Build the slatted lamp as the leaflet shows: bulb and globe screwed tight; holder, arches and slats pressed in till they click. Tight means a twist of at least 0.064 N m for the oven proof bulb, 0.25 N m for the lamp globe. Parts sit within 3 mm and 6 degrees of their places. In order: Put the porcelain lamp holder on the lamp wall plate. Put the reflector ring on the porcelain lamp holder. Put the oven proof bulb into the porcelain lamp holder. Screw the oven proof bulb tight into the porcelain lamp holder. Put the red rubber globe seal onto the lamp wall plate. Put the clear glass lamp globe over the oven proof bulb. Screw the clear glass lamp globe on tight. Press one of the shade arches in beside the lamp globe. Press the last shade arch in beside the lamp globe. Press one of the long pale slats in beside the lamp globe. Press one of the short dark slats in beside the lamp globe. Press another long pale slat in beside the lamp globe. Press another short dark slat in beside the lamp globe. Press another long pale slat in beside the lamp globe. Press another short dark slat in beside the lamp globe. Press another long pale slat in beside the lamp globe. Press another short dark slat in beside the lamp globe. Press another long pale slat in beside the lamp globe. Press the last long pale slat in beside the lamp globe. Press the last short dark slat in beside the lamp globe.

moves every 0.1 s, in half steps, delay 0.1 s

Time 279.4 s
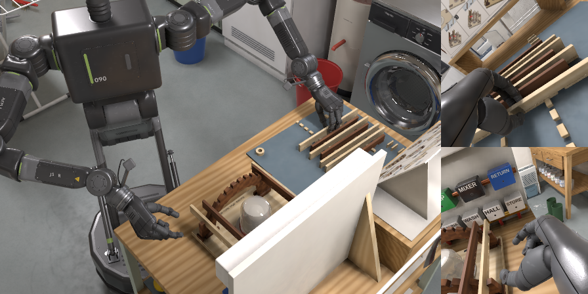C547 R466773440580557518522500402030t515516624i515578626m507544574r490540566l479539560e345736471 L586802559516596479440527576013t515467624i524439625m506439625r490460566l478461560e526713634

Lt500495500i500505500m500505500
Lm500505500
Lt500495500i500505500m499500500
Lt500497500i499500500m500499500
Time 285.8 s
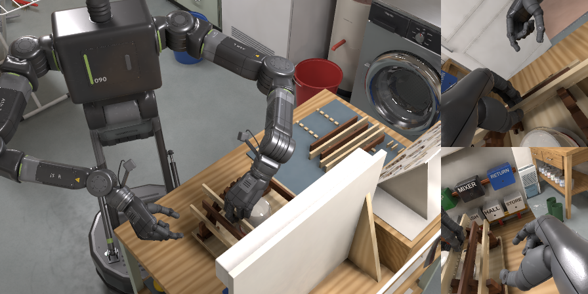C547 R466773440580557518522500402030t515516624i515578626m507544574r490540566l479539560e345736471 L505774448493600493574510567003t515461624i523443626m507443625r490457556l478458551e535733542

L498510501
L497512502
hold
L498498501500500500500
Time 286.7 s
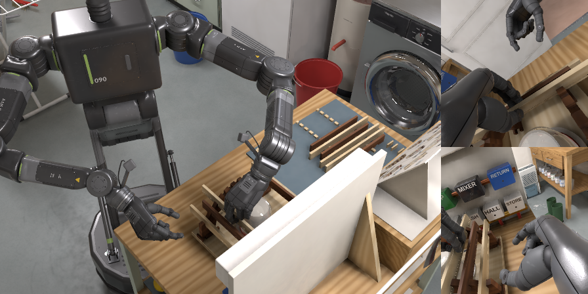C547 R466773440580557518522500402030t515516624i515578626m507544574r490540566l479539560e346736471 L505774447493599493574510567003t515461624i523444625m507443625r490457556l478458551e535734542

L498498504502500499500t501487495i499507497m499507496
L498496504t500495499i500503499m499503499
L498494504t500501500i500499500m500499500
L498488504t500501500
L505468509t500502500i499498500m501498500
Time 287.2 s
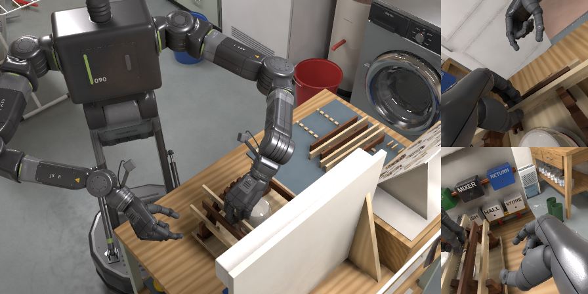C547 R466773440580557518522500402030t515516624i515578626m507544574r490540566l479539560e345736471 L505774447493600494574509567005t515462624i524443626m506442625r490457556l478458551e535733542

L514448515499494498500t500502500i500498500m500498500
L539448537497484499500t500504500i500497499m500497499
L561462559496472500500t500504500r500502502l500501502
L579478578496466500500i500498500r500501504l500501503
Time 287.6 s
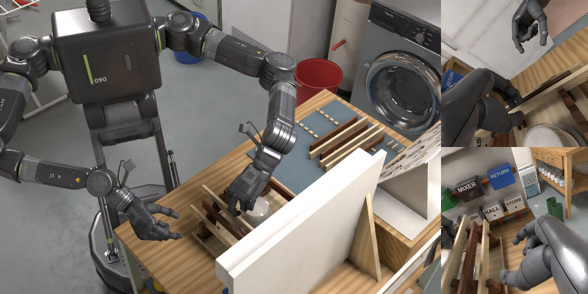C547 R466773440580557518522500402030t515516624i515578626m507544574r490540566l479539560e345736471 L509767450494600493571509570011t514465624i524440625m507439625r490457556l478458551e537730546

L582486586496464500500r501503504l500501503
L579494590497462502500t501501500m499500500r500501506l501502505
L575502590497462502500r500501504l501501503
L569510589496464500500l500500503
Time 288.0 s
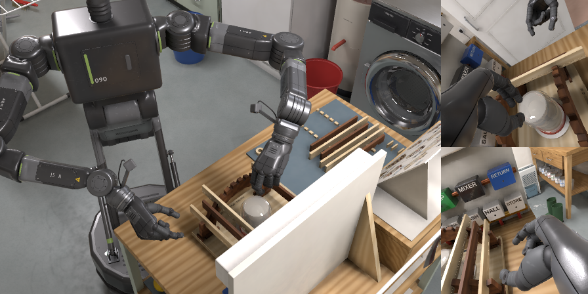C547 R466773440580557518522500402030t515516624i515578626m507544574r490540566l479539560e345736471 L525764466496599488552512585015t515468624i524438625m507438625r490460561l478460555e545728568

L568516590496464500500r500500502l500500502
L567518593496464500500r500500502
L565520594496464500500r500500502
L561520594496464500500r500500502l501500501
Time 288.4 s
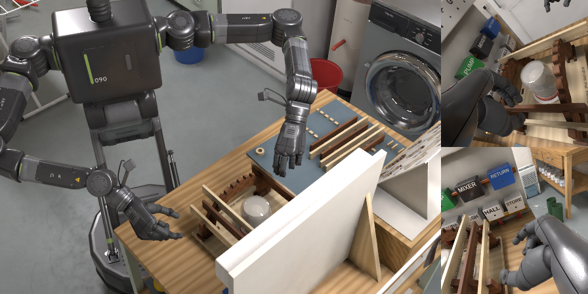C547 R466773440580557518522500402030t515516624i515578626m507544574r490540566l479539560e345736471 L539767484499599484529516594016t515468624i524438625m506438625r490460564l478460558e545722591

L557520596497464502500e474452593
L556520594497464502500e470460583
L563524593496464500500l500501501
L567526593497464499500
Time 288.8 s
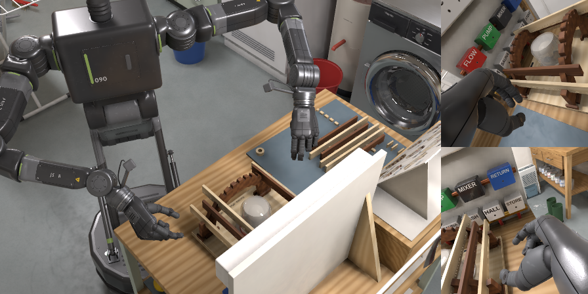C547 R466773440580557518522500402030t515516624i515578626m507544574r490540566l479539560e345736471 L552772502502598481505518598016t515468624i524438625m506438625r490460566l479460559e541712610

L568528594497464499500
L565524589496464500500
L564524588496462500500
L562524589496462500500
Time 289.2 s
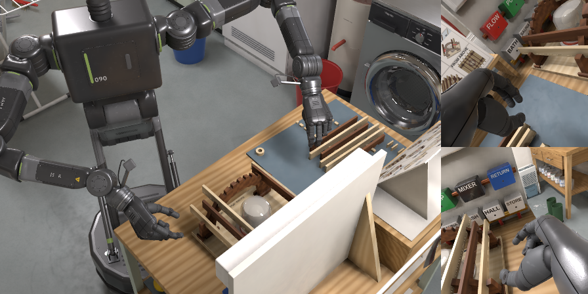C547 R466773440580557518522500402030t515516624i515578626m507544574r490540566l479539560e345736471 L565777520507598479481521596016t515468624i524438625m506438625r490460566l478461560e534706621

L562522589497464499500
L563520593497464499500
L562522591496464500500
L559534588496466500500
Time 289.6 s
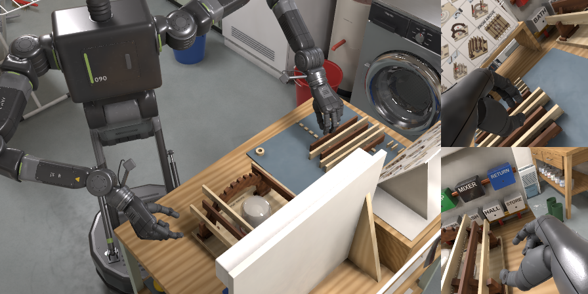C547 R466773440580557518522500402030t515516624i515578626m507544574r490540566l479539560e345736471 L578782538512597479458524587016t515468624i524438625m506438625r490460566l478461560e529701627

L553548578497470499500
L535558551500480500500
L514556524500490500500
L502536503
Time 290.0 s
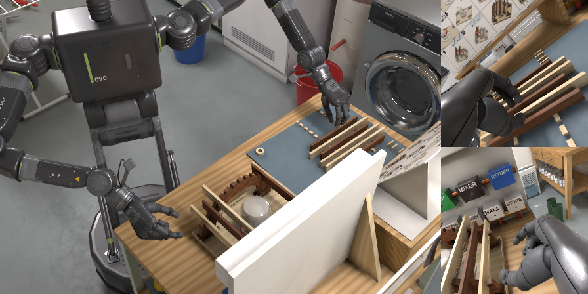C547 R466773440580557518522500402030t515516624i515578626m507544574r490540566l479539560e345736471 L589791553515597479441526577016t515468624i524438625m506438625r490460566l478461560e528703630

hold
hold
L497496499
hold
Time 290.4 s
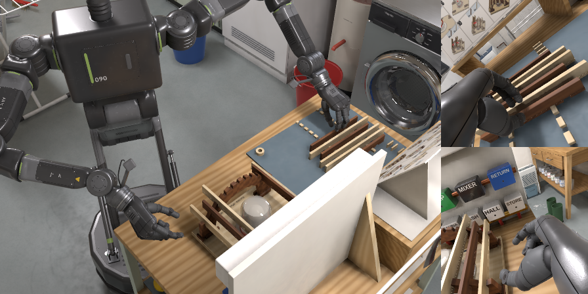C547 R466773440580557518522500402030t515516624i515578626m507544574r490540566l479539560e345736471 L589796554515597479440526576016t515468624i524438625m506438625r490460566l478461560e529706629

hold
L497506499t500499500i500501500
L496514498t500493498i500504499m500503499r500500499l501500499
L496520498t500499500i500501500m501500500r500500499l501500500
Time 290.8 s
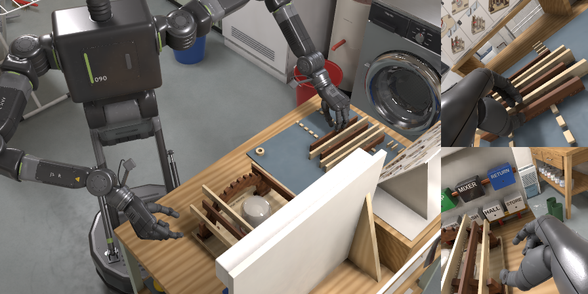C547 R466773440580557518522500402030t515516624i515578626m507544574r490540566l479539560e345736471 L589797554515597480440526576015t515468624i524438625m506438625r490460566l478461560e530706629

L497520499t500494498i499503499m500503499r500500498l500499499
L496518500t500503501i500499500m500500501r500500501l500499500
L494516501t500498500i500502500m500501500r500499500e502510499
L494510501t501494498i500504499m500503499r500499498l500500498e502510499
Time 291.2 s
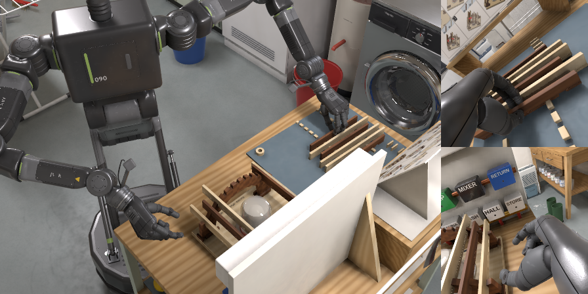C547 R466773440580557518522500402030t515516624i515578626m507544574r490540566l479539560e345736471 L589801554515597479440526576010t515464623i523440625m506440625r490460566l479460559e531708627

Lt500502501i500499501m500500501r500500501l500501500e498504504
L496498500i500498500m500499501r500501501
Lt499506502
Lm500499500
